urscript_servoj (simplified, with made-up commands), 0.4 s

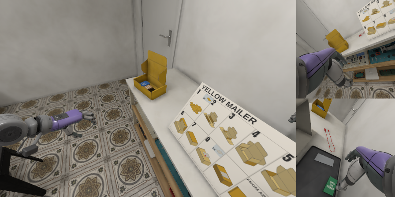R joints 112 97 -94 89 100 -44 -27, 446 -561 949, 4 -13 -99, 98 22 1, 85, tips 15 -3 125, 21 97 125, 4 97 126, -12 98 121. L joints 68 93 -70 122 86 -13 -11, 429 293 890, 21 -15 -97, -79 55 -26, 56, tips 15 -12 125, 21 -82 125, 4 -83 126, -13 -82 122. Torso joints 422. Base. Camera 173 6 1310, 74 6 -66, 8 -100 0
right: servoj([1.9611, 1.6844, -1.6340, 1.5494, 1.7429, -0.7756, -0.4774])
right: rq_move(28)
right: set_thumb([0.015, -0.003, 0.125])
right: set_index([0.021, 0.097, 0.125])
right: set_middle([0.004, 0.097, 0.126])
right: set_ring([-0.012, 0.098, 0.121])
left: servoj([1.1825, 1.6224, -1.2203, 2.1231, 1.4962, -0.2222, -0.1954])
left: rq_move(107)
left: set_thumb([0.015, -0.012, 0.125])
left: set_index([0.021, -0.082, 0.125])
left: set_middle([0.004, -0.083, 0.126])
left: set_ring([-0.013, -0.082, 0.122])
set_torso([0.422])
set_base([0.000, 0.000, 0.0000])

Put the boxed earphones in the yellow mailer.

right: servoj([1.8667, 1.6281, -1.7574, 1.3808, 2.0088, -0.6099, -0.8110])
right: set_thumb([0.015, -0.004, 0.124])
right: set_index([0.021, 0.097, 0.126])
left: servoj([1.1823, 1.6232, -1.2214, 2.1222, 1.5020, -0.2205, -0.2016])
left: rq_move(106)
left: set_ring([-0.013, -0.083, 0.122])
set_base([0.000, 0.000, -0.0001])
